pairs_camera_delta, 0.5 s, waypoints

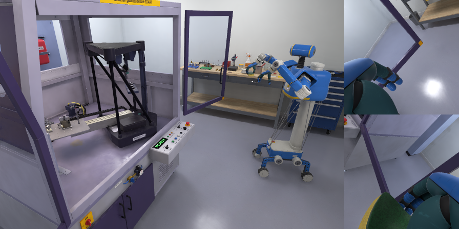R 927 -488 2486, 1 91 42, -99 -7 15, 38, tips 16 18 125, 21 71 126, 4 71 126. L 896 -314 2035, 0 90 43, 57 35 -75, 96, tips 15 9 124, 21 -103 125, 4 -102 125. Base. Camera 1075, -1 -90 -43

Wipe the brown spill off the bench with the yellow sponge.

R: position x=-1 y=+0 z=-2 rotation rx=+0.2 ry=+0.0 rz=-0.1 grip=-15 thumb thumb_x=+0 thumb_y=+8 thumb_z=-1 index index_x=+0 index_y=-4 index_z=+0 middle middle_x=+1 middle_y=-5 middle_z=-1 | L: position x=+0 y=+1 z=-1 rotation rx=+0.5 ry=-0.3 rz=-0.2 grip=-1 thumb thumb_x=+0 thumb_y=-1 thumb_z=+1 index index_x=+0 index_y=+0 index_z=+0 middle middle_x=+0 middle_y=+0 middle_z=+0 | base forward=-39 left=-39 turn_left=-3.1
